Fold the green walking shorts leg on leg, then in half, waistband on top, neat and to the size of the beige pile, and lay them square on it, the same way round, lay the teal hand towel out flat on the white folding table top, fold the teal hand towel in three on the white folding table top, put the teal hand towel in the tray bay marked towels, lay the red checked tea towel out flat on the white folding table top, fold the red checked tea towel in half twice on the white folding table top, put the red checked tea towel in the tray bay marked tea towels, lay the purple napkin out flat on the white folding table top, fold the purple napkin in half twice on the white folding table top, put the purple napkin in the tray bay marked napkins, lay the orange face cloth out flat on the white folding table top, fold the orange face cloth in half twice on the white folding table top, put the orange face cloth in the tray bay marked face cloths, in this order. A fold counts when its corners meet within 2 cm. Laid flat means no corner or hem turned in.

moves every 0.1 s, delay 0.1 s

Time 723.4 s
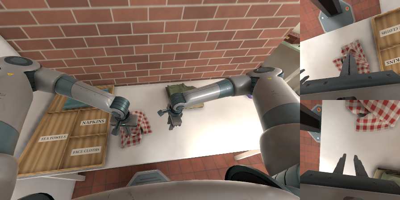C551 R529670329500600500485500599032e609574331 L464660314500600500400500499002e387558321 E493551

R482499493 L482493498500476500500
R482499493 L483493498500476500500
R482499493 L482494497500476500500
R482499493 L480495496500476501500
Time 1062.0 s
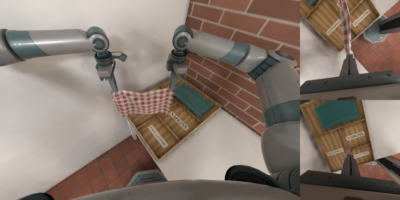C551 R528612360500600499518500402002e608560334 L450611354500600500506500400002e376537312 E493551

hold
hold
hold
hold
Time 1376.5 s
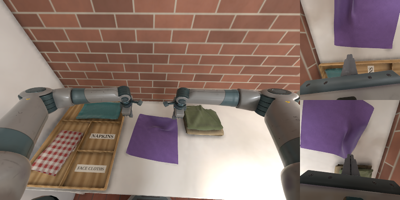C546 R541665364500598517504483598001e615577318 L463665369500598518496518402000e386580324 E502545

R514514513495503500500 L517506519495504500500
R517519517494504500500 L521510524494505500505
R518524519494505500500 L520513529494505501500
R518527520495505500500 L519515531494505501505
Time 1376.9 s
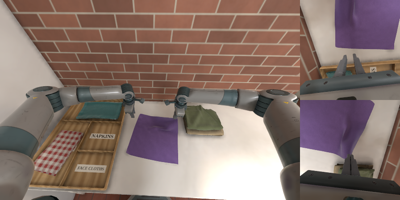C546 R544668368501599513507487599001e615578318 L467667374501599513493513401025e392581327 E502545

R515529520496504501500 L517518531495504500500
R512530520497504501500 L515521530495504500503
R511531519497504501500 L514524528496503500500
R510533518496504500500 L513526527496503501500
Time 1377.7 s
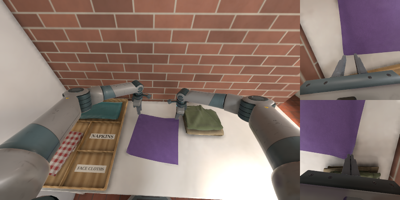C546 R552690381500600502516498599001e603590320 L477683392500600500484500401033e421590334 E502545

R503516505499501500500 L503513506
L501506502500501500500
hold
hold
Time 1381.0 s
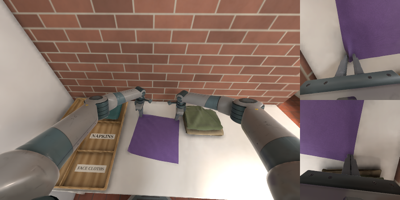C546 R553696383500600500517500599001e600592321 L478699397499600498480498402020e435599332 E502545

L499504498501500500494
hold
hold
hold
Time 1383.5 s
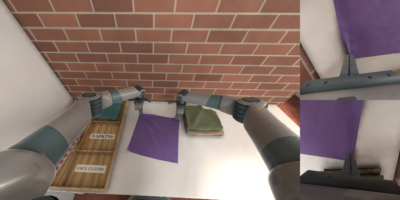C546 R552691381500600501520499598001e605589320 L478691394500600501479501402002e423593333 E502545

R495455474505500499500 L495456475504500499500e460476500
R495456469506500499500 L494455471505500499500e458475498
R494458466506500499500 L493457467506500499500e458476496
R492462461507500498500 L493461464507500498500
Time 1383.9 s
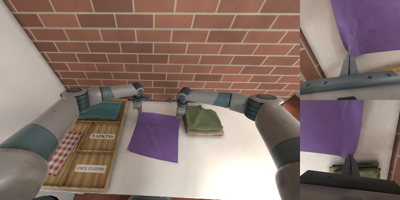C546 R551678373501600507520493598001e614582317 L477678387501600507479507402002e409585332 E502545

R490466459507500498500e519484492 L493466463507500498500
R491473462507500498500e514488494 L492473466507500498500
R493480470506500499500 L492481472505500498500
R496488480 L494489482503500499500
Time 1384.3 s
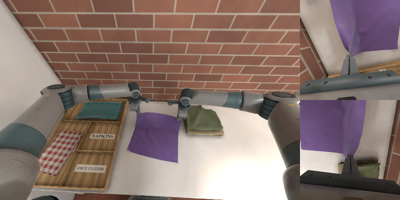C546 R549667362503599515520485597001e620577315 L475668376503599515479515403002e397581330 E502545

hold
hold
hold
hold
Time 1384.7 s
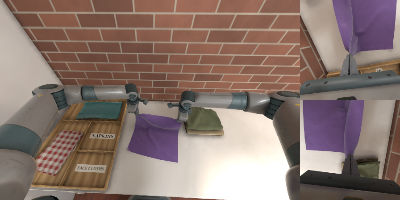C546 R548665359503598517520482596001e621576314 L474666373504599517479517404002e395580329 E502545

hold
hold
hold
L500499499
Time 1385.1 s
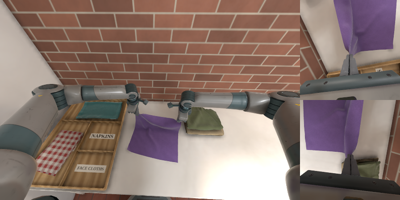C546 R548665358503598517520483596001e621576314 L474665373504599517479517404002e395580329 E502545

hold
hold
hold
hold
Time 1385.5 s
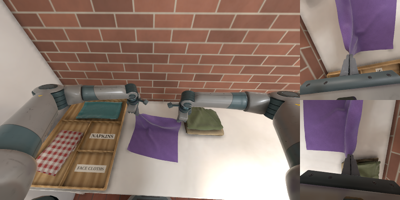C546 R548665358503599517520483596001e621576314 L474666373504599517479517404002e395580329 E502545

hold
hold
hold
hold
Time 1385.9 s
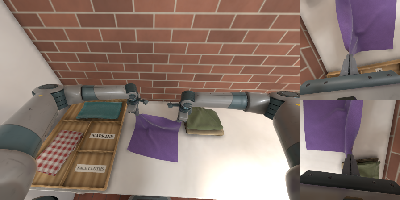C546 R548665358503598517520483596001e621576314 L474665373504599517479517404002e395580329 E502545

hold
hold
B498500500
B488502500
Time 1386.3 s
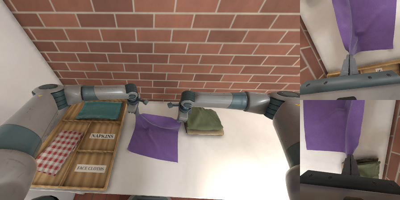C546 R548665358503598517520483596001e621576314 L474666373504599517479517404002e395580329 E502545

B473505500
B459508500
B451509500
B449509500
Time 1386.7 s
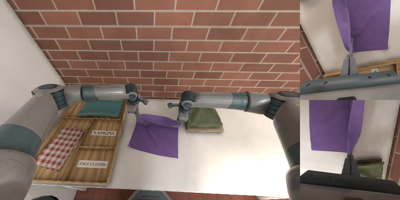C546 R548665357503599517520483596001e620576309 L473666372503599516479517404002e393579324 E502545

B455508500
L501502503500500500500 B468506500
B485503500
hold
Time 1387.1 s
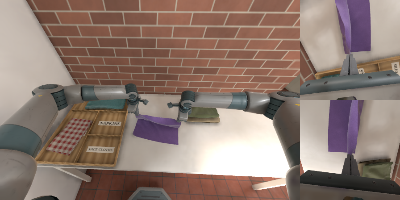C545 R548664360503598518520482596001e622577317 L474665375504598518479518404002e396580332 E502545

R501502503
hold
hold
hold
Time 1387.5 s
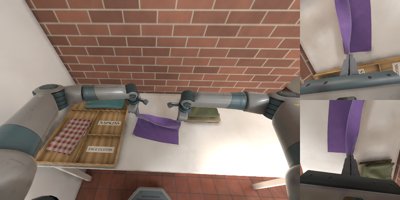C546 R548666358503599517520483596001e621576312 L474666373504599517479517404002e395580328 E502545

hold
hold
hold
hold
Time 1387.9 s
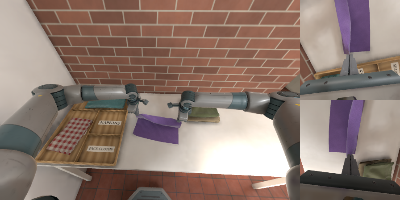C546 R548665359503598517520483596001e621576314 L474665373504598517479518404002e395580329 E502545

hold
hold
hold
L499499499
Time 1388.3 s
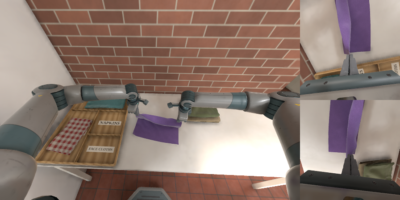C546 R548665358503599517520483596001e621576314 L474665373504598517479517404002e395580329 E502545

hold
L500499499
hold
hold
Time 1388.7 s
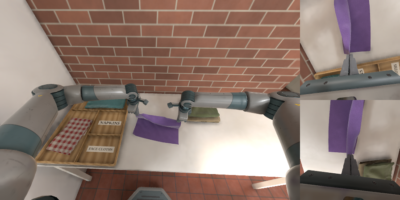C546 R548665359503598517520483596001e621576314 L474665373504598517479517404002e395580329 E502545

hold
R499504493502500500500 L498504496503500499500
R499510488505500499500 L497510492505500499500
R499518481508500498500 L495517487508500498500
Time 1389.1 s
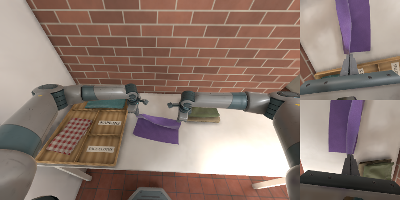C546 R548666358503598518520482596001e621577313 L473666373504598518479519404002e394581328 E502545

R498522477511500497500 L495522484511500498500
R498526475511500497500 L495527482511500498500
R498528476510500498500 L495529482510500498500
R497529478508500498500 L496530482508500498500
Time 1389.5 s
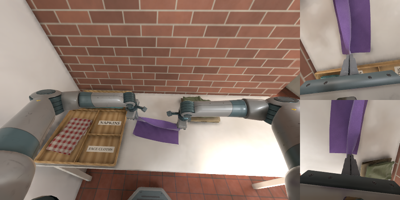C546 R548672352506596527520473594001e622582312 L472672369505596527480528406002e390585325 E502545

R497529481507500499500 L497529483507500498500
R497525485506500499500 L499525485505500498500
R498520489 L499520489504500499500
L500512492
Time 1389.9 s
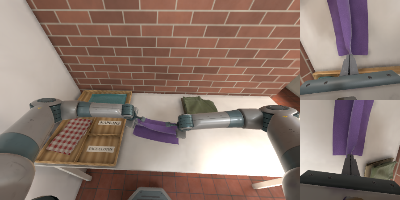C546 R547681346507594534519465592001e621591309 L471681364507594535480535409002e388593321 E502545

R500506497
R500502499501500500500
hold
hold
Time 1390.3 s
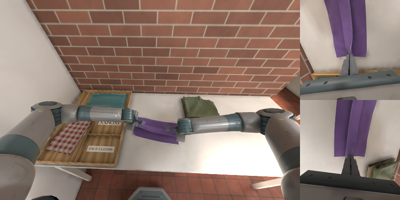C546 R547684345507593536519463591001e621593308 L471684363508593536481537409002e387596320 E502545

hold
hold
hold
hold
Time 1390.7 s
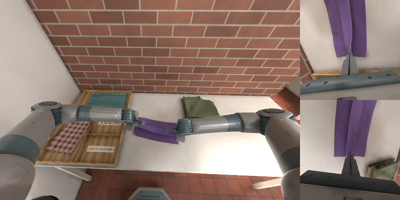C546 R547684345507593537519463591001e621594308 L471685363508593536481537409002e387596320 E502545

hold
hold
hold
hold
